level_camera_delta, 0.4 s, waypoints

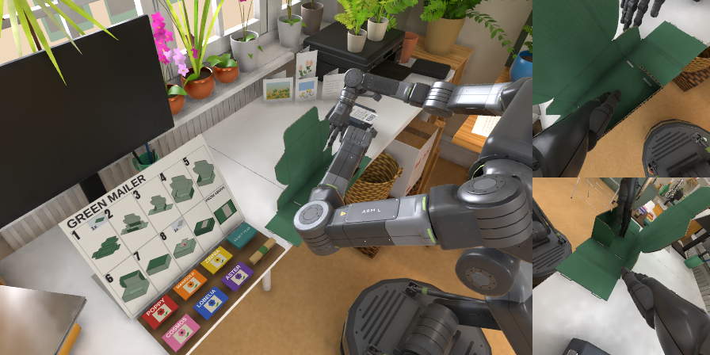R 263 850 1104, 5 100 6, -64 8 -76, 29, tips 56 104 74, 27 141 100, 4 154 102, -17 145 97, -40 123 85. L 246 829 779, 37 87 -32, 66 -49 -57, 29, tips 56 -104 74, 27 -144 97, 4 -153 102, -18 -145 97, -40 -123 85. Base. Camera 1609, -1 69 72, 100 2 0

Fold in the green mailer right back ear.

R496503493500500500501t501500500i500503496m500500500r500500500l500500500 L502506496496500495485t500500500i500501500m501509509r500500500l500500500
